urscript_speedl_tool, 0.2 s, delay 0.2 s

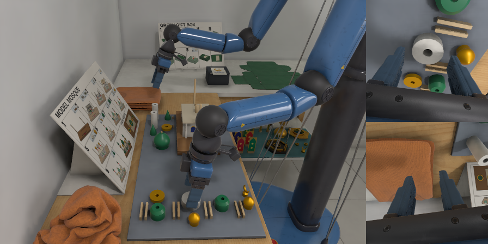R -112 446 1096, -33 94 -7, 21 0 -98, 40. L 33 522 518, -18 98 -1, 4 0 -100, 69. Base. Camera 574, 1 51 86, 100 -2 0

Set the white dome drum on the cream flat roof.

speedl(in_tool([0.000, 0.000, 0.000, 0.00, 0.00, 0.00]), a=5) # right
rq_move(147) # right
speedl(in_tool([0.010, 0.000, 0.043, 0.01, 0.05, 0.00]), a=5) # left
rq_move(177) # left
set_base([0.000, 0.000, 0.00])
